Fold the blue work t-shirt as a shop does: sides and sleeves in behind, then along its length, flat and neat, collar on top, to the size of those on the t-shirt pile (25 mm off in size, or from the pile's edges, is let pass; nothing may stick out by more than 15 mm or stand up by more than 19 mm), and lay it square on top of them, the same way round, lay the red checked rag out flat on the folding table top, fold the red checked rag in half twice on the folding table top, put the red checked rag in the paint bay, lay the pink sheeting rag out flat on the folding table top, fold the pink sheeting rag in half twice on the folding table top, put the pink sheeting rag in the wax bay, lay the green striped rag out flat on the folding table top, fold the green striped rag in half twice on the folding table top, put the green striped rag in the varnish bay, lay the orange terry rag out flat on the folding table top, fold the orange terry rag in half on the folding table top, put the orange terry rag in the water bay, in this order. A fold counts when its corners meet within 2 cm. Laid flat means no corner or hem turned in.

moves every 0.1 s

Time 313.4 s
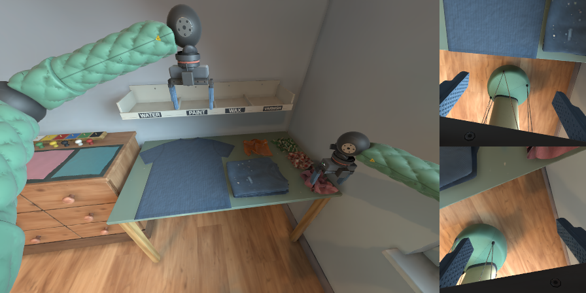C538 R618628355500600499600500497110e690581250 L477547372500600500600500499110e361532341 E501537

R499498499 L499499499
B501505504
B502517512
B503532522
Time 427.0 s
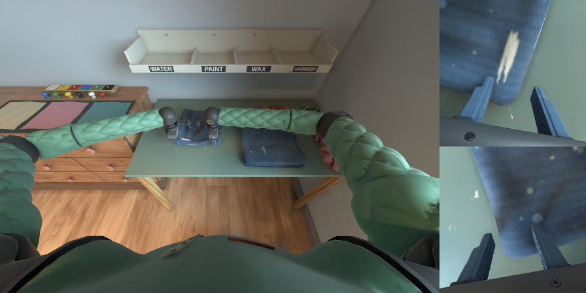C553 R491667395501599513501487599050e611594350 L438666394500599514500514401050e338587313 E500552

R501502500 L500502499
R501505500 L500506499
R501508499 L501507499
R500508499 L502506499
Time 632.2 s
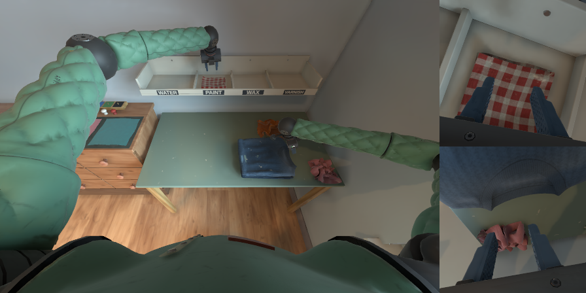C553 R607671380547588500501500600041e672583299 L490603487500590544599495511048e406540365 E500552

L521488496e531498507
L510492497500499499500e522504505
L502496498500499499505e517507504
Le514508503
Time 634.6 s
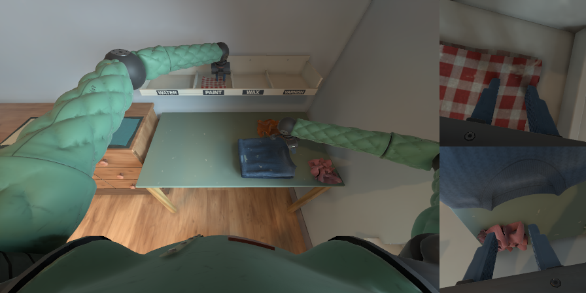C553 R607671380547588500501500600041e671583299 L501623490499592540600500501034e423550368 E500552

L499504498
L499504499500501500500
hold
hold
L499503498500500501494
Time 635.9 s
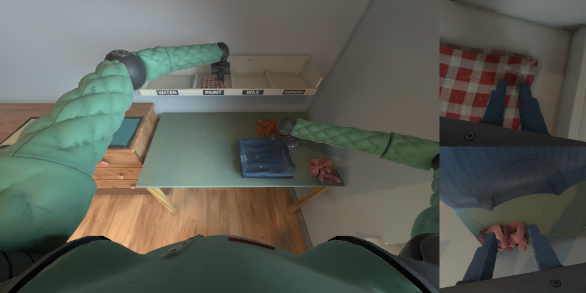C553 R607671380547588500501500600041e671583299 L502623490500591541600500500018e423550368 E500552

hold
L497502499500500501495
hold
hold
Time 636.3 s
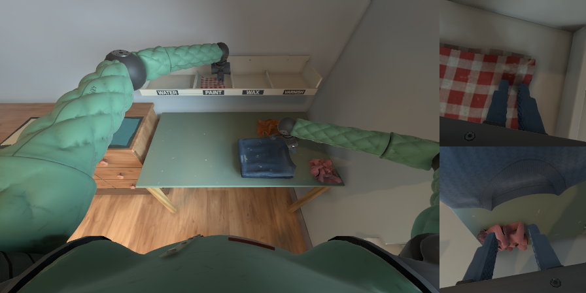C553 R607671380547588500501500600041e671583299 L501623490500591541600500500013e423550368 E500552

hold
L497502498500500500496
hold
hold
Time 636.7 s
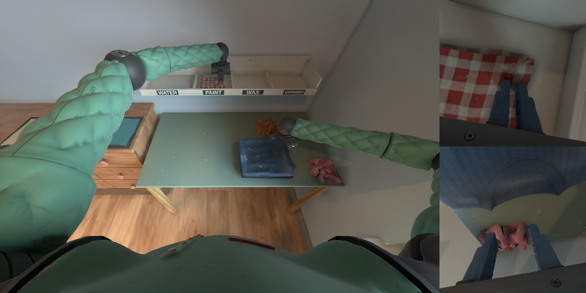C553 R607671380547588500501500600041e671583299 L501623490500591541600500500009e423550368 E500552

hold
L498502499500499501497
hold
L498502499499500500504
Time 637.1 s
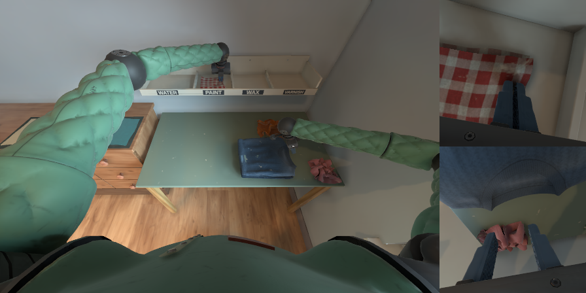C553 R607671380547588500501500600041e671583299 L501623490500591541600500501003e423550368 E500552

hold
L497502498500500500495
hold
L498502499
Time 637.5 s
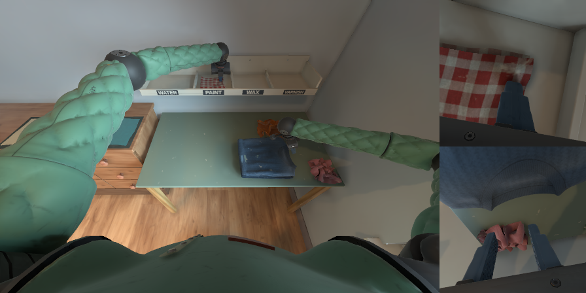C553 R607671380547588500501500600041e671583299 L501623490500591540600500501000e423551368 E500552

hold
hold
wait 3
L498497498500502501514
L499493498499505501510
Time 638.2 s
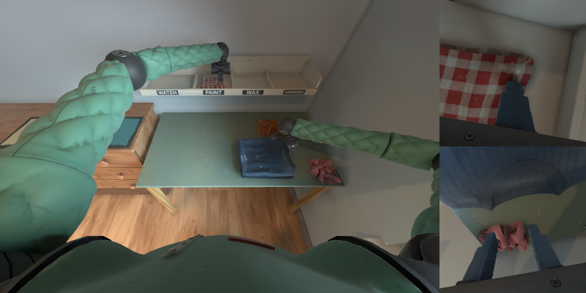C553 R607671380547588500501500600041e671583299 L501623490500592540600500499000e423550368 E500552

L499488498498508501500
L499485497498510501515
L499486496498513501500e513500501
L500492495499515501521e510505500
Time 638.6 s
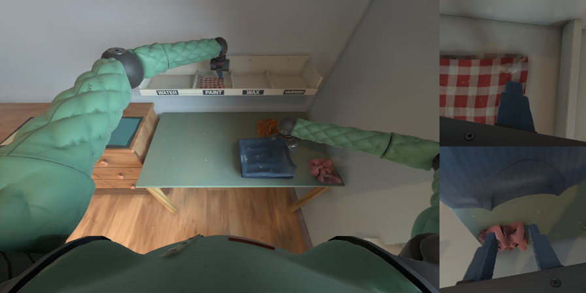C553 R607671380547588500501500600041e671583299 L501619489504593537599502484000e421549367 E500552

L500494496500516500500e508510500
L500497496500517500510e510513502
L500494497500517499500
L500497495500517499506
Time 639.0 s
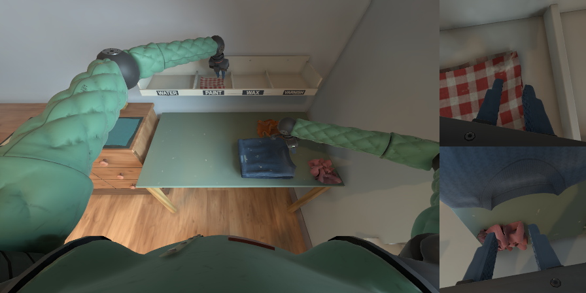C553 R607671380547588500501500600041e671583299 L502617488513593534591502459027e418550367 E500552

L499498494500517500500
L501496494499517500505
L500496495499517500500
L500496495500517499506
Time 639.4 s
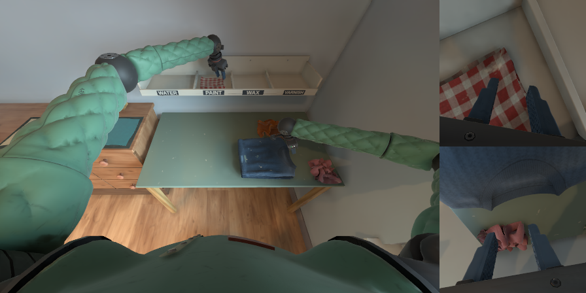C553 R607671380547588500501500600041e672583299 L503616487522593529578501437038e416552367 E500552

L499497494500516499500e514510502
L499497494500516500506e516508502
L500497495500517500500e520508503
L500498495500517499505
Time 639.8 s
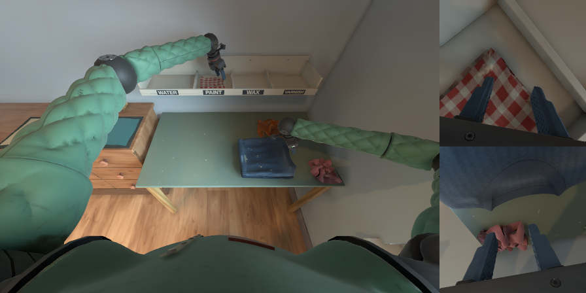C553 R607671380547588500501500600041e672583299 L503615485529593522559501420050e415553367 E500552

L500497495500517499500
L499498495500517499504
L499498496500516499500
L499499497500516498500
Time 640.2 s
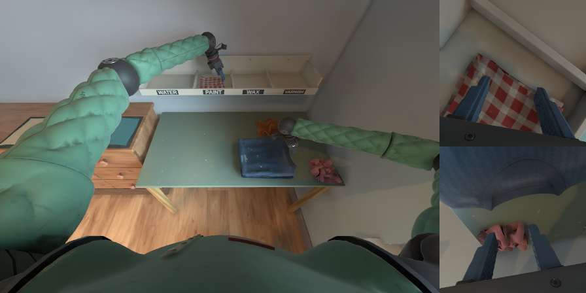C553 R607671380547588500501500600041e672582299 L503615484535593514537500407059e416556367 E500552

L499503498501516497500
L499507497501516496500
L499509497501516495500
L499509497501515495504
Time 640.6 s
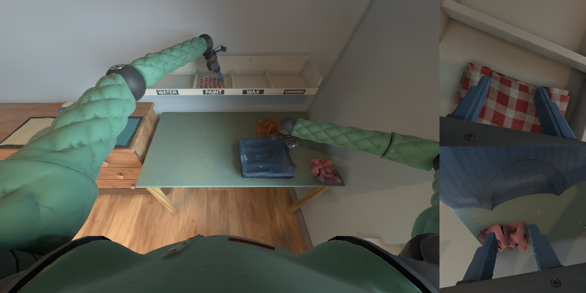C553 R607671380547588500501500600041e672582299 L503618484543590505513500401059e420561367 E500552

L498508497501511496500
L499506497500507498500
L499504498500503499497
L499504497500501500500
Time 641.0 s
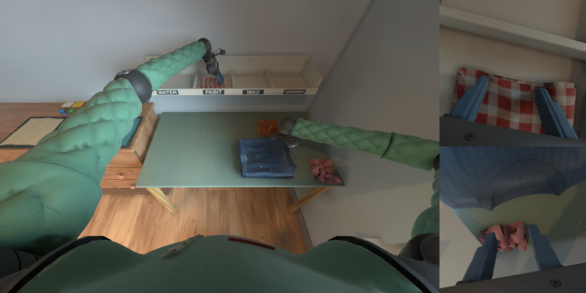C553 R607671380547588500501500600041e672582299 L503622483547589500501500400060e424564367 E500552

L497503498e527500501
L497502498
hold
L498502498
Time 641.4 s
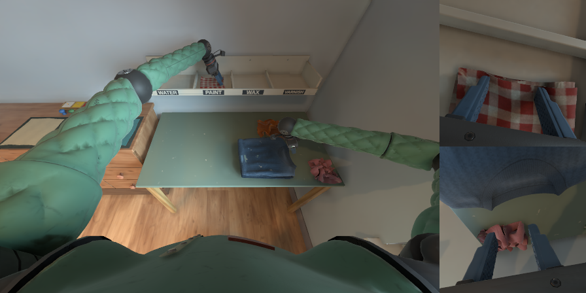C553 R607671380547588500501500600041e671583299 L503623484547588500500500400060e424564367 E500552

hold
hold
L498502498500500500495
L498501498
hold
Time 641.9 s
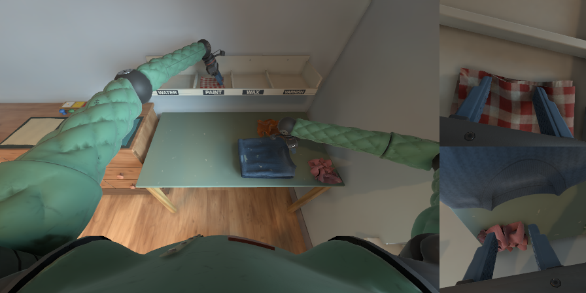C553 R607671380547588500501500600041e671583299 L503622484547588500500500400055e424564367 E500552

hold
L498501497500499501495
hold
L498502498
